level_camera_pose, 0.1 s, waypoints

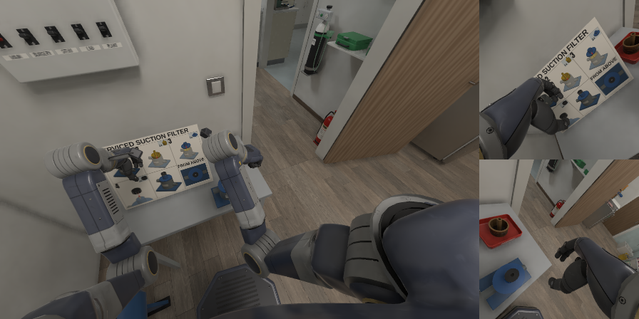R 21 496 364, -1 100 0, 69 1 72, 44, tips 15 17 125, 24 76 125, 7 76 126, -10 40 66, -21 38 59. L -363 484 335, 0 100 0, 25 0 -97, 44, tips 15 -18 124, 23 -76 125, 6 -77 125, -10 -41 66, -21 -39 59. Base. Camera 750, 0 78 63, 100 0 0
R505624341499600500569501572044t500500500i500500500m500500500r500500500l500500500 L409621334500600500525500403044t500500500i500500500m500500500r500500500l500500500 B500500500

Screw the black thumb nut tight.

R511625339500600500559500581044m499500500r500500499 L409621334500600500526500403045i501500500l500500499
